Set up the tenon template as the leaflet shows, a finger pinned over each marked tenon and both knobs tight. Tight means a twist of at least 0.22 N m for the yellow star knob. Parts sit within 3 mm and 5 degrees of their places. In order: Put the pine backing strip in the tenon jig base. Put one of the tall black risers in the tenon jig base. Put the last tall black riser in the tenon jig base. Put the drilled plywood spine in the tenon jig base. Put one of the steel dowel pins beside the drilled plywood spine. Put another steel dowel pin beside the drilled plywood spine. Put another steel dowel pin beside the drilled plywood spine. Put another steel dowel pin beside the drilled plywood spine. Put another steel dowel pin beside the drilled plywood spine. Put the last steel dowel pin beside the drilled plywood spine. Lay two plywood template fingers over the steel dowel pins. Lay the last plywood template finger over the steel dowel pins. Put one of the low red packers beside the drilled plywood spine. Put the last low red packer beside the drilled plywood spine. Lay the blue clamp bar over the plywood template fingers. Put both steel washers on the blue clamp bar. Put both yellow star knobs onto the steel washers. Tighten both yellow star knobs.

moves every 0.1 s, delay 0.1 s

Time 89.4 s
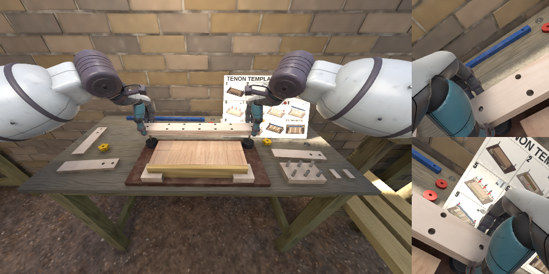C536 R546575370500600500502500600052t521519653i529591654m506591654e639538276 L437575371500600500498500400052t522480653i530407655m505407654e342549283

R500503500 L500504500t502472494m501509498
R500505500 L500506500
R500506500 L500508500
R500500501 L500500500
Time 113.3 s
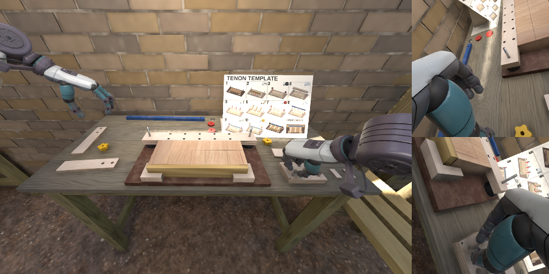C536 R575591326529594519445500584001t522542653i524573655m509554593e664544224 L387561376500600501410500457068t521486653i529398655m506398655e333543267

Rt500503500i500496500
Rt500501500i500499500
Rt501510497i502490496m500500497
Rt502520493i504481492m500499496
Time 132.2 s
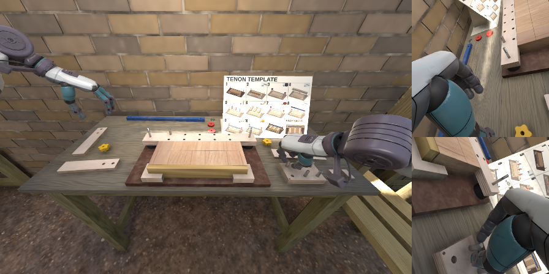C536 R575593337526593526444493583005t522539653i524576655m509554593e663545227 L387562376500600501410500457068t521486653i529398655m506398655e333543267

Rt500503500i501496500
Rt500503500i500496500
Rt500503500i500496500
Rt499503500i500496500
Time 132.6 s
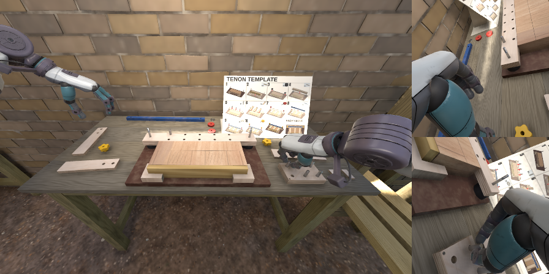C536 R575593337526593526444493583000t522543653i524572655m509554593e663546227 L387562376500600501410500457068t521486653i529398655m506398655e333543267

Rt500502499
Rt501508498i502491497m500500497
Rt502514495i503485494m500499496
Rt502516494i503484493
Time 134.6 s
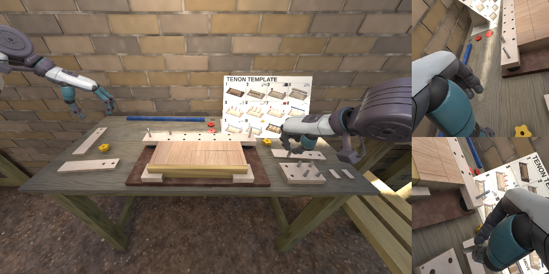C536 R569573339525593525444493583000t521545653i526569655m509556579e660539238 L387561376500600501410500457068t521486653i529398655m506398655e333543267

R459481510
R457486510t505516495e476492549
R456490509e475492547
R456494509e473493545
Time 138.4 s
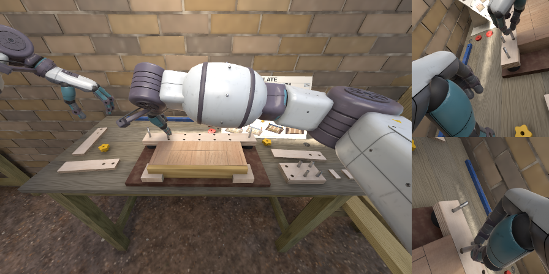C536 R459576365524594525444492583000t523545653i526569655m509556579e575537317 L387562376500600501410500457068t521486653i529398655m506398655e333543267

R500502499
R500503499
R500503500
R500503500
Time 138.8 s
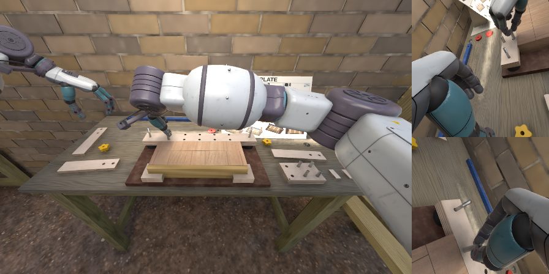C536 R459577365524594525444492583000t523545653i526569655m509556579e575538317 L387562376500600501410500457068t521486653i529398655m506398655e333543267

R501504500
R501505500
R500507500
R500508500
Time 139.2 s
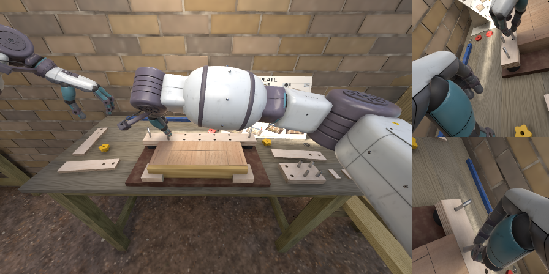C536 R459578365524594525444492583000t523546653i526570655m509556579e576538317 L387562376500600501410500457068t521486653i529398655m506398655e333543267

R500500501
hold
hold
hold
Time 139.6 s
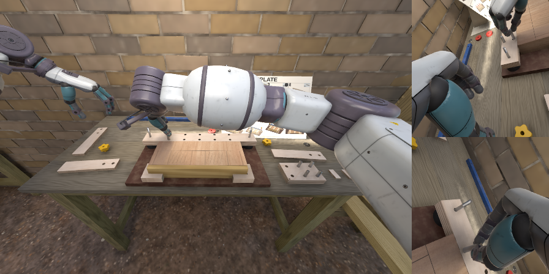C536 R459577365524594525444492583000t523546653i526570655m509556579e575538317 L387562376500600501410500457068t521486653i529398655m506398655e333543267

hold
hold
R500501500
hold
R500500500
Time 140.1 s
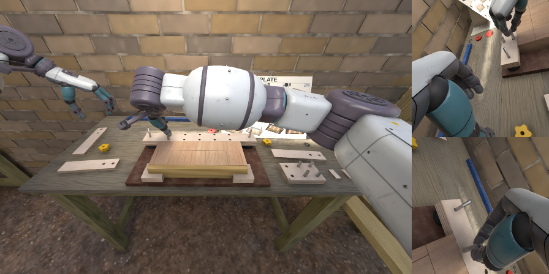C536 R459577365524594525444492583000t523546653i526570655m509556579e575538317 L387562376500600501410500457068t521486653i529398655m506398655e333543267

R501500501
hold
hold
R500501500
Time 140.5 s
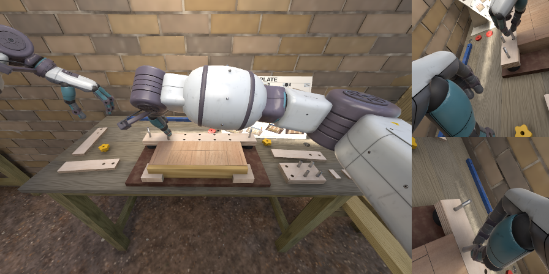C536 R459577365524594525444492583000t523546653i526570655m509556579e576538317 L387562376500600501410500457068t521486653i529398655m506398655e333543267

R500503500
R500504500
R500505500
R500506500
R500507500
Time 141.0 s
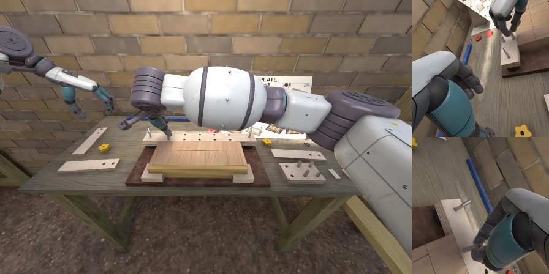C536 R459578366524594525444492583000t523546653i525570655m509556579e576539317 L387562376500600501410500457068t521486653i529398655m506398655e333543267

R501509501
R500500501
Rt506514495
R500501500
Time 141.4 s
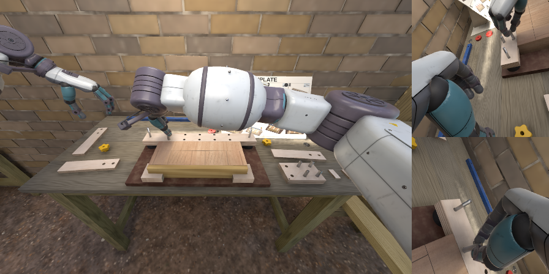C536 R459577365524594525444492583000t524546653i525570655m509556579e575539317 L387562376500600501410500457068t521486653i529398655m506398655e333543267

hold
hold
hold
R500500500
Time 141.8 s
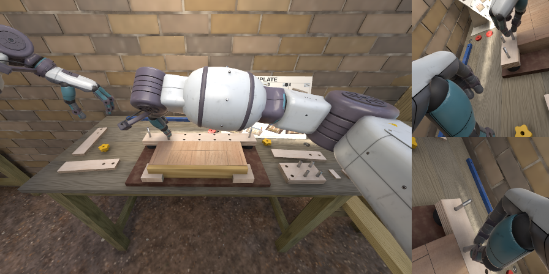C536 R459578365524594525444492583000t525545653i526570655m509556579e576539317 L387562376500600501410500457068t521486653i529398655m506398655e333543267

R500502500
R500504500
R500504500
R500504500
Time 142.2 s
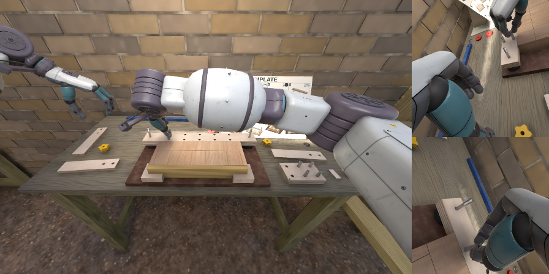C536 R459579365524594525444492583000t525545653i526570655m509556579e576540317 L387562376500600501410500457068t521486653i529398655m506398655e333543267

R500504500t502515495
R500504500
R500504500
R500504500
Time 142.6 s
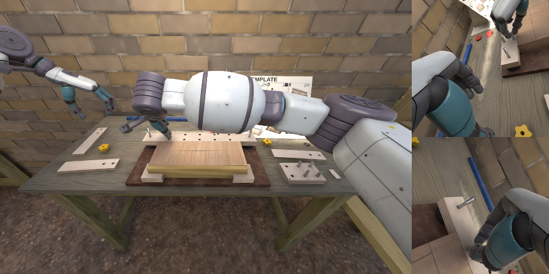C536 R459581365524594525444492583000t526545653i525570655m509556579e576541317 L387562376500600501410500457068t521486653i529398655m506398655e333543267

R500504500t500515495i502483493
R500503500
R500504500
hold
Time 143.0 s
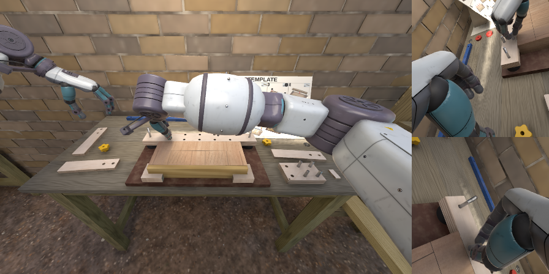C536 R459581365524594525444492583000t525546653i524570655m509556579e576541317 L387562376500600501410500457068t521486653i529398655m506398655e333543267

hold
hold
hold
R501502501
hold
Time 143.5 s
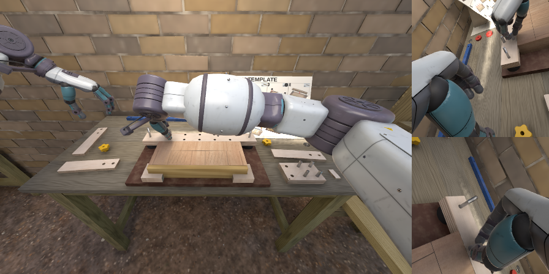C536 R459581365524594525444492583000t525546653i524570655m509556579e576541317 L387562376500600501410500457068t521486653i529398655m506398655e333543267

R500501500t500514495
R500500499
R500501499
R500500500
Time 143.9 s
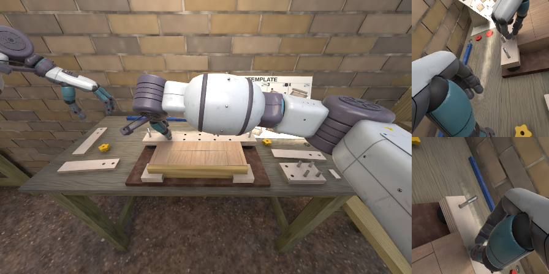C536 R459581365524594525444492583000t524546653i524570655m509556579e576541317 L387562376500600501410500457068t521486653i529398655m506398655e333543267

R499500501
R498501500
R499502499
R500503499
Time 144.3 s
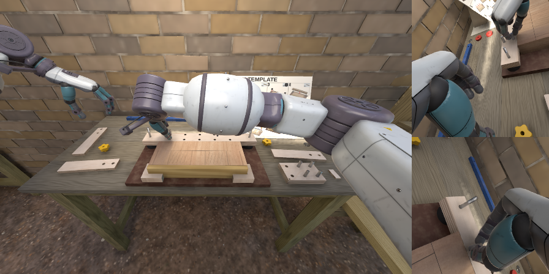C536 R459581365524594525444492583000t524546652i524570655m509556579e575541317 L387562376500600501410500457068t521486653i529398655m506398655e333543267

R500503500
Rt499514495i503482493
R500504500
hold
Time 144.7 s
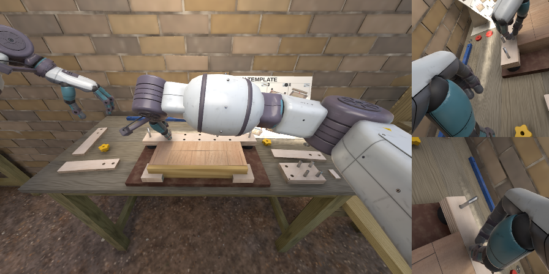C536 R459582365524594525444492583000t523546652i524570655m509556579e575542317 L387562376500600501410500457068t521486653i529398655m506398655e333543267

R500505500
hold
R500504500
hold
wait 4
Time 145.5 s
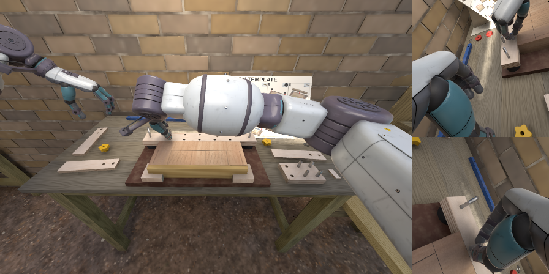C536 R459582365524594525444492583000t523546652i524570655m509556579e575542317 L387562376500600501410500457068t521486653i529398655m506398655e333543267

R500503501
R501502501
R501502500
R500501499
hold
R500501499
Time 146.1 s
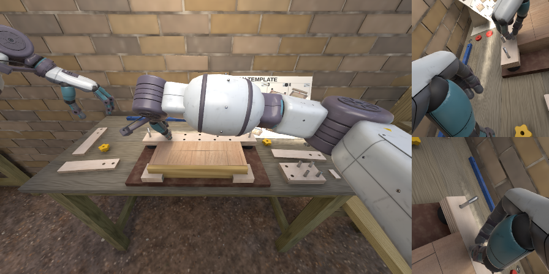C536 R459582365524594525444492583000t523546652i524570655m509556579e575542317 L387562376500600501410500457068t521486653i529398655m506398655e333543267

R499500499
hold
R499502500
R499503500
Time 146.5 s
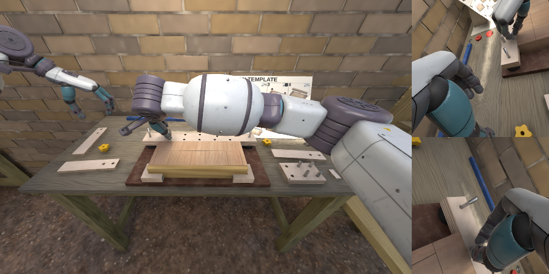C536 R459582365524594525444492583000t523546652i524570655m509556579e575542317 L387562376500600501410500457068t521486653i529398655m506398655e333543267

hold
R500503499
R500502500
R499501502
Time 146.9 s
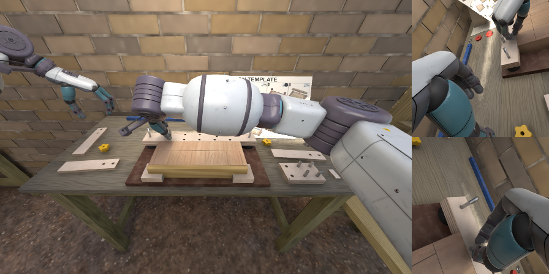C536 R458582365524594525444492583000t522546652i524570655m509556579e575542317 L387562376500600501410500457068t521486653i529398655m506398655e333543267

hold
R501501501
R502500501
R502501501
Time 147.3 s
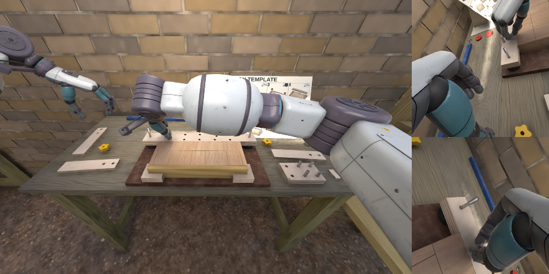C536 R459582365524594525444492583000t522545652i524570655m509556579e575542317 L387562376500600501410500457068t521486653i529398655m506398655e333543267

R500502501
R500503500
hold
R501503501
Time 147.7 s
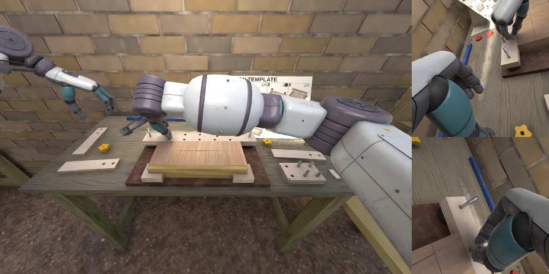C536 R459582365524594525444492583000t522545652i524570655m509556579e575542317 L387562376500600501410500457068t521486653i529398655m506398655e333543267

hold
R502501501
R502502500
R502501499
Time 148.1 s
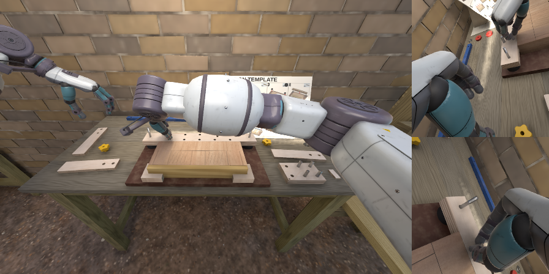C536 R459582366524594525444492583000t522545652i524570655m509556579e576542317 L387562376500600501410500457068t521486653i529398655m506398655e333543267

R502500499
R502501499
R501500498
R499500498
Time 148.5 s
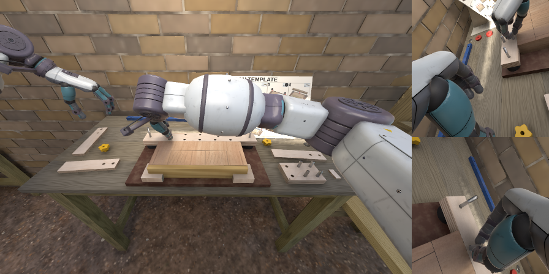C536 R459582365524594525444492583000t522545652i524570655m509556579e576542317 L387562376500600501410500457068t521486653i529398655m506398655e333543267

R499501499
R500502499
R501503499
R500503499
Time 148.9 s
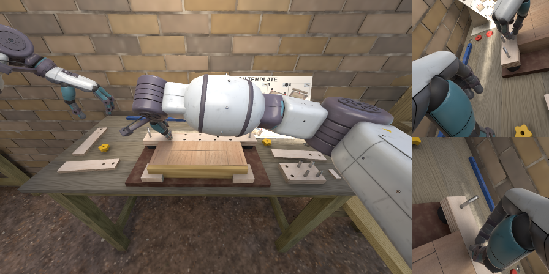C536 R459582365524594525444492583000t522545652i524570655m509556579e576543317 L387562376500600501410500457068t521486653i529398655m506398655e333543267

R499503499
hold
R500504499
R500504500
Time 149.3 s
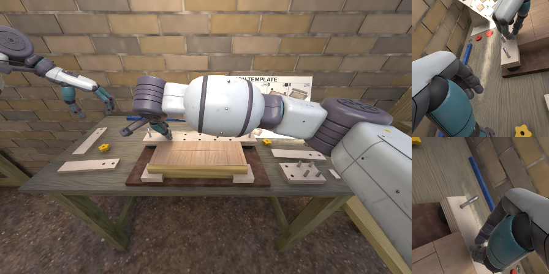C536 R459582365524594525444492583000t521545652i524570655m509556579e576543317 L387562376500600501410500457068t521486653i529398655m506398655e333543267

hold
hold
hold
R500503500
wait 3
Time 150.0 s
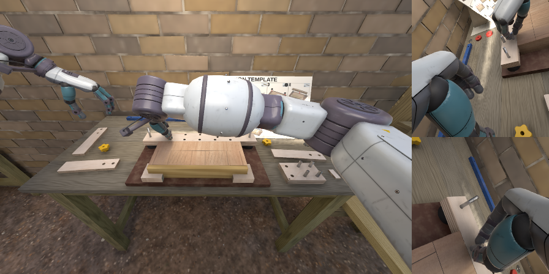C536 R459582365524594525444492583000t521545652i524570655m509556579e576543317 L387562376500600501410500457068t521486653i529398655m506398655e333543267

R499502499
hold
R499503500
hold
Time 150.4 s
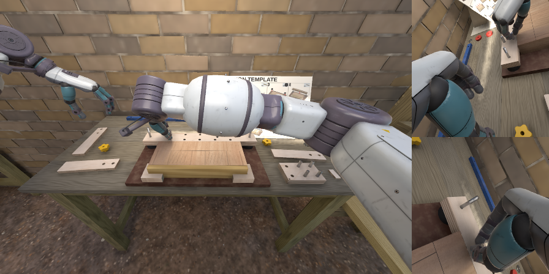C536 R459582365524594525444492583000t521545652i524570655m509556579e575543317 L387562376500600501410500457068t521486653i529398655m506398655e333543267

R500504500
hold
R498503499
R499502500
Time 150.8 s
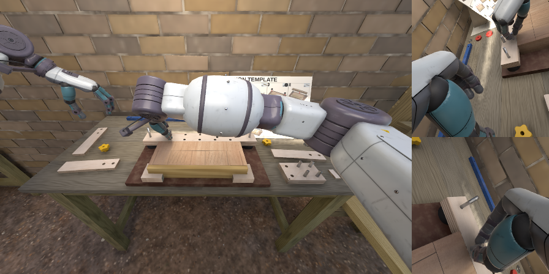C536 R459582365524594525444492583000t521545652i524570655m509556579e575543317 L387562376500600501410500457068t521486653i529398655m506398655e333543267

hold
R501503500
R500503500
R500504500
